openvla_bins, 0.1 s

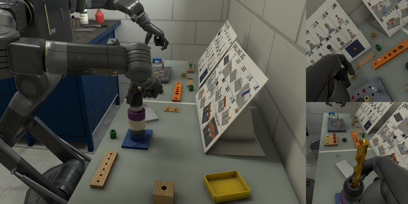R -52 -18 822, -36 65 67, 63 -36 69, 52, tips 15 13 124, 24 80 125, 6 80 125, -10 40 66, -22 39 59. L 14 -258 1286, 1 89 46, -99 -6 13, 33, tips 15 -14 108, 16 -80 109, 6 -44 74, -10 -41 66, -22 -40 60. Base. Camera 1334, -1 -89 -46

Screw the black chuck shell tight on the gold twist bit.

128 127 129 129 94 111 138 128 128 128 128 128 128 128 128 128 128 128 128 128 128 128 128 128 128 128 128 128 87 128 128 128 128 128 128 128 128 128 128 128 128 128 128 128 128 128 128
